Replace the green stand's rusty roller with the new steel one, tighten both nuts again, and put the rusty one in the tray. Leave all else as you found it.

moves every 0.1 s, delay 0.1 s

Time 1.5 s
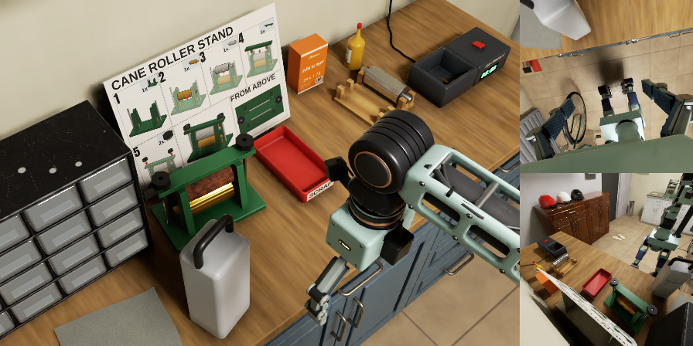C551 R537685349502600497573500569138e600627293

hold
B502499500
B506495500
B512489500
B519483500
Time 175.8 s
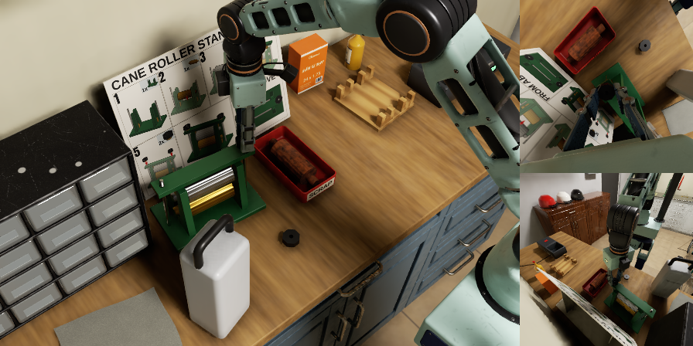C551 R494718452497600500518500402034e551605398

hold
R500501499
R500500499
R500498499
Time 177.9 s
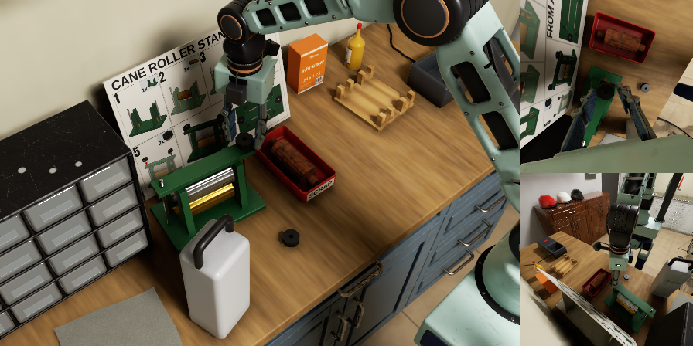C551 R495718450499600497598500482046e558604406

R500500500500451500500
R500500500500452500500
R500501500500451500500
R500501501500451500500
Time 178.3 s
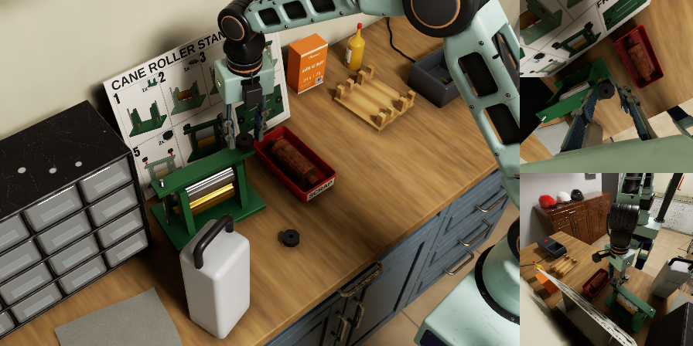C551 R497718450501600498585500552046e561604411

R500501501500452499500
R500500500500452499500
R500500500500451500500
R500500500499451500500
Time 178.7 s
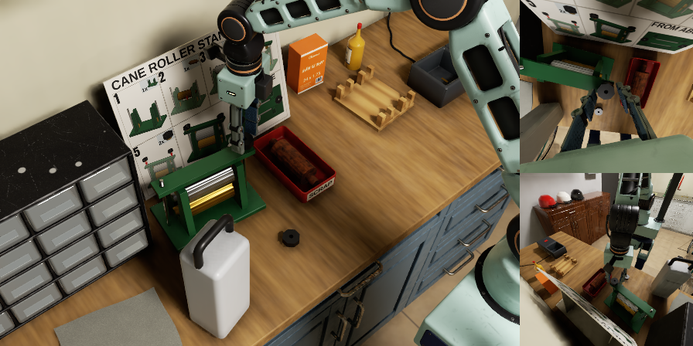C551 R498718452503600499528500596046e565606415

R500501500499452500500e510506515
R500501500500451500500
R501501500500451500500
R500500500500451500500
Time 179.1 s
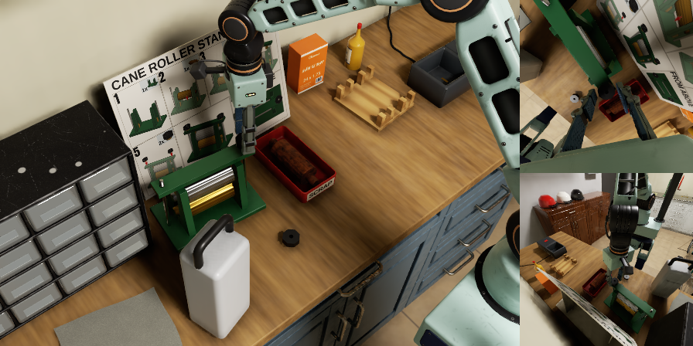C551 R498718453503600501457500590046e568608421

R500500501500452500500
R500501500500452500500
R500501499500452500500
R500500499500451500500
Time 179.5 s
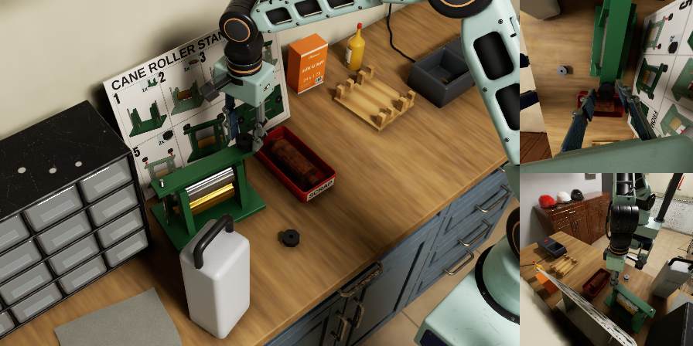C551 R496719455502600503404501529046e571611425

R500500500500452500500e509510513
R500501500500452500500
R500501500499451500500
R499500499499451500500
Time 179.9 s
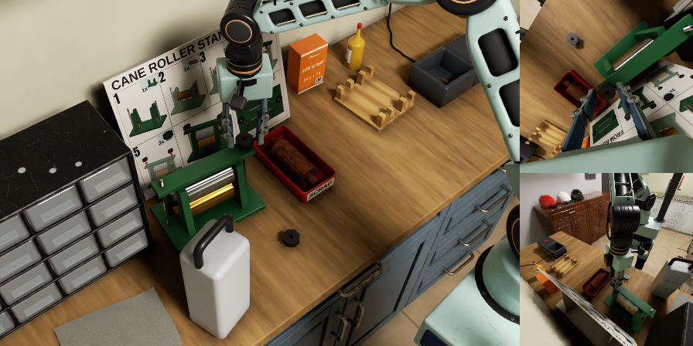C551 R495719454499600503406501467046e575615431

R499500500500457500500
R500501501500466500500
R500501500500479500500
R500500500
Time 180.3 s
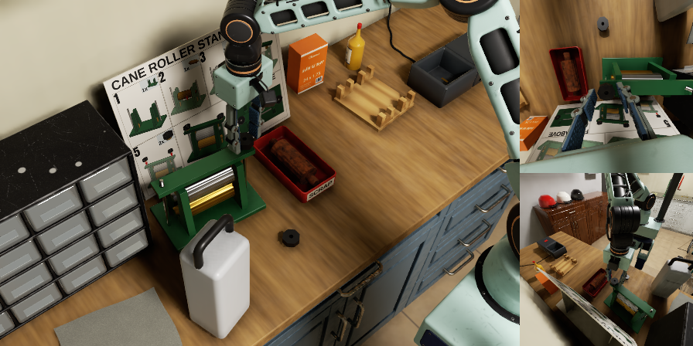C551 R494719454498600502440501420046e576618433

hold
R500500500500500500500
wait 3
R500500500500500500460
R500500500500500500460
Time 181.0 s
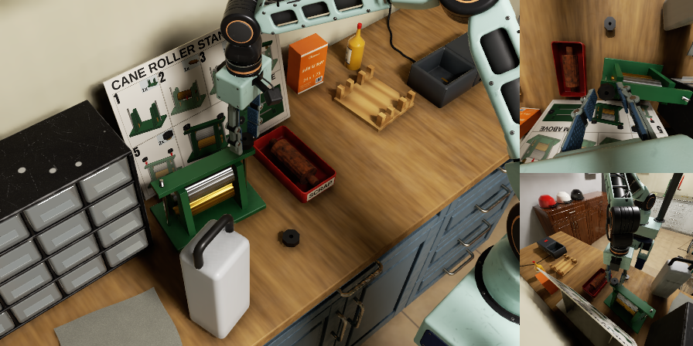C551 R494719454498600502443501418046e576618433

R500500500500500500460
R500500500500500500460
hold
hold
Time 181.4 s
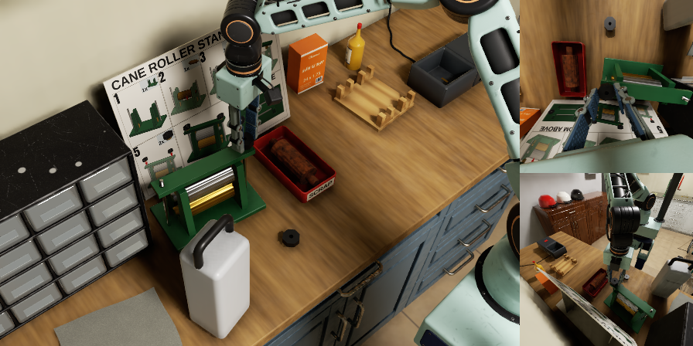C551 R494719454498600502443501418034e576618433

hold
hold
R500500500500510500500
R500500500500522500500
R500500500500535500500
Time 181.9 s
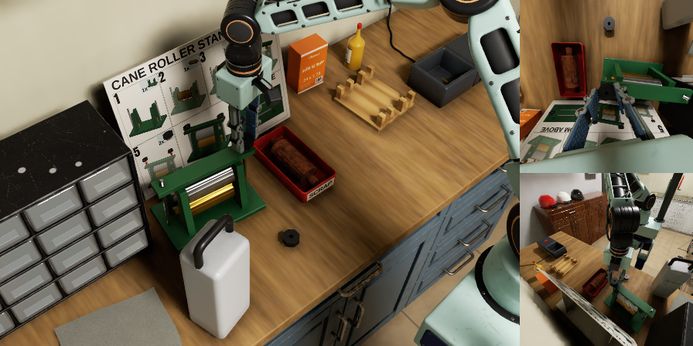C551 R494719454498600502431500428034e576617432

R501500500500544500500
R501500500500548500500e496492492
R501500500500548500500
R501500500500549500500
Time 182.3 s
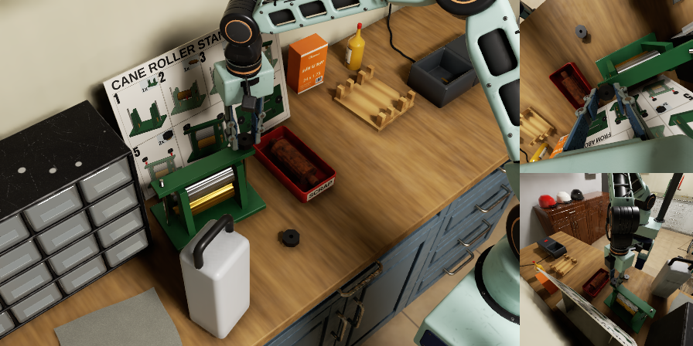C551 R495719454500600503401500489034e573614429

R501501500500549500500
R501501500500549500500
R501501500500549500500
R501500500500549500500
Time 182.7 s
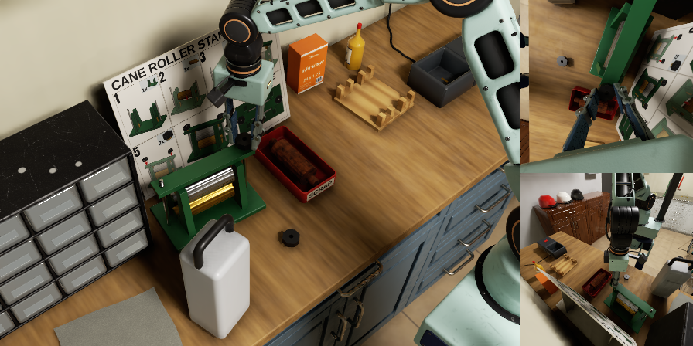C551 R497719454502600502418500558034e570610424

R502500500500549500500
R502500500500549500500
R502500500500548499500e493495491
R502500500500549499500
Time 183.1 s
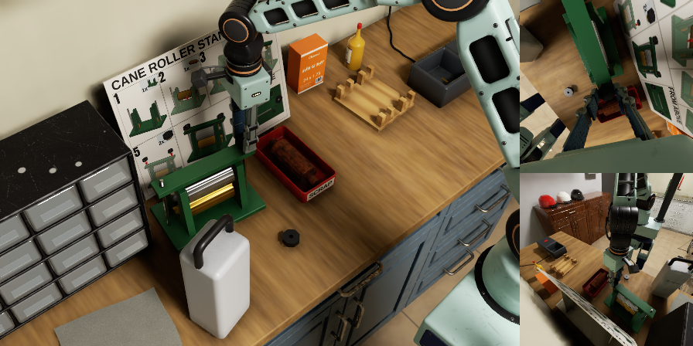C551 R497719453503600500469500595034e567607419

R502500500500549499500
R502500500500549499500
R502500500500549499500
R502500500500549499500
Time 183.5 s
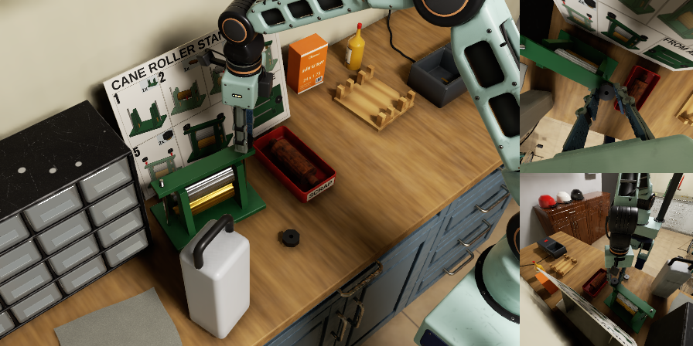C551 R497719451502600498550500587034e563605414

R502500500500548499500
R502500499500548499500
R502500499500549500500
R502500499499549500500
